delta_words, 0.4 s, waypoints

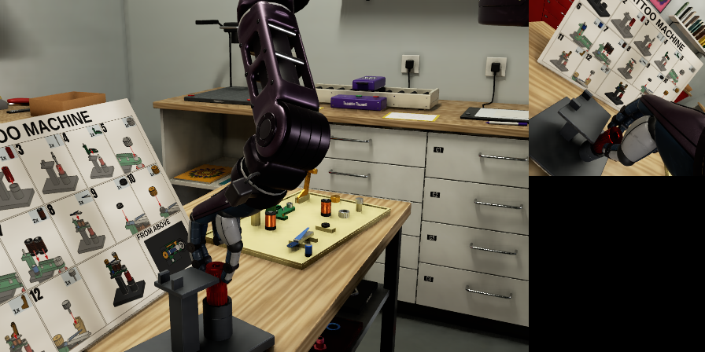R -61 299 653, -3 100 -1, -78 -2 62, 17, tips 12 22 104, 20 52 105, 5 52 105, -9 36 47, -18 35 43. Base. Camera 402, 0 27 96, 100 0 0

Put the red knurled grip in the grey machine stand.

R down 10 close 15t501512496i499494498m501494497r500500500l500500500 B500500500
